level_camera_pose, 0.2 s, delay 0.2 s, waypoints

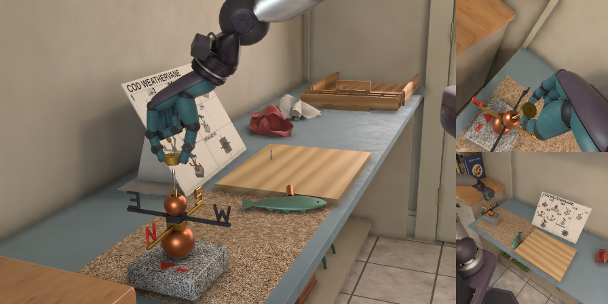R -95 241 822, -3 100 -8, -94 -1 34, 12, tips 15 29 124, 15 66 125, 7 45 63, -10 42 56, -22 42 51. Base. Camera 1257, -1 28 96, 100 3 0
R476560455497600492406499534012t500500500i500500500m500500500r500500500l500500500 B500500500

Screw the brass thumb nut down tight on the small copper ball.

R476563455497600492406499534000t502516496i502484495m500499501r500499501
